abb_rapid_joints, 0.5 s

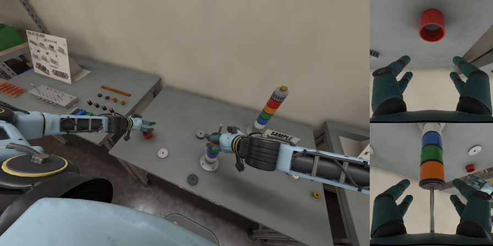R joints 86 34 -104 124 37 -55 -23, 448 32 258, 52 46 -72, -66 75 0, 80, tips 18 -48 132, 19 48 131, -19 48 131, -19 -48 131. L joints 39 86 -82 103 14 -14 -18, 478 430 110, 69 -7 -72, 9 100 0, 80, tips 18 48 131, 19 -48 131, -19 -48 131, -19 48 131. Torso joints 758. Base. Camera 123 33 712, 57 26 -78, 41 -91 0
T_ROB_R: MoveAbsJ [86.3,34.5,-104.1,124.4,37.2,-54.5,-22.9], vmax, fine, tool0;
T_ROB_R: g_MoveTo 80.2;
T_ROB_R: Set_thumb [18.1,-48.2,131.5];
T_ROB_R: Set_index [18.6,48.1,130.8];
T_ROB_R: Set_middle [-18.6,47.8,131.4];
T_ROB_R: Set_ring [-18.6,-47.6,131.3];
T_ROB_L: MoveAbsJ [39.0,85.9,-81.6,103.4,13.8,-14.1,-17.6], vmax, fine, tool0;
T_ROB_L: g_MoveTo 80.0;
T_ROB_L: Set_thumb [18.1,48.3,131.3];
T_ROB_L: Set_index [18.6,-47.9,131.5];
T_ROB_L: Set_middle [-18.6,-47.9,131.1];
T_ROB_L: Set_ring [-18.6,47.8,131.4];
Set_torso [757.7];
Set_base [0.0,0.0,0.0];

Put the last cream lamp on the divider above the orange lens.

T_ROB_R: MoveAbsJ [84.0,50.0,-107.0,138.1,29.0,-57.2,-19.6], vmax, fine, tool0;
T_ROB_R: g_MoveTo 79.9;
T_ROB_R: Set_thumb [18.1,-48.0,131.5];
T_ROB_R: Set_index [18.6,48.4,130.5];
T_ROB_R: Set_middle [-18.6,48.1,131.4];
T_ROB_R: Set_ring [-18.6,-47.5,131.3];
T_ROB_L: MoveAbsJ [39.1,85.8,-81.6,103.3,14.0,-14.1,-17.8], vmax, fine, tool0;
T_ROB_L: g_MoveTo 80.6;
T_ROB_L: Set_thumb [18.1,48.5,131.3];
T_ROB_L: Set_index [18.6,-48.3,131.4];
T_ROB_L: Set_middle [-18.6,-47.3,131.5];
T_ROB_L: Set_ring [-18.6,48.0,131.7];
Set_base [-0.1,-0.1,0.0];
